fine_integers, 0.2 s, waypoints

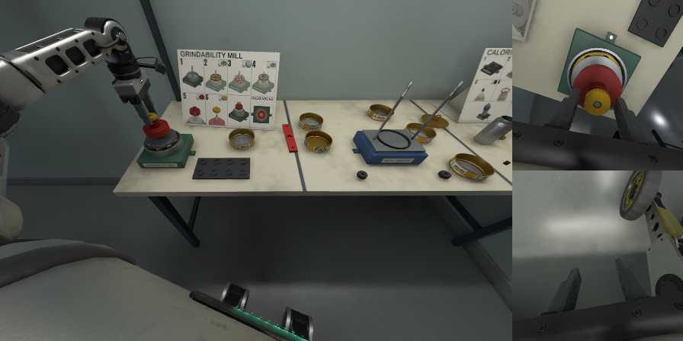R 94 -328 488, 18 11 -98, -50 87 0, 50. L 466 510 968, -1 0 -100, -88 -48 1, 50. Base. Camera 113 25 1273, 61 21 -76, 33 -94 0
9378,-32761,48763,-7612,28374,815,5010,46601,50998,96826,26921,-16042,-104,4988,0,0,0

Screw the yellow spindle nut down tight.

9386,-32761,48761,-7612,28372,815,5010,46565,51004,96819,29902,-9321,-56,4987,-5,-1,0
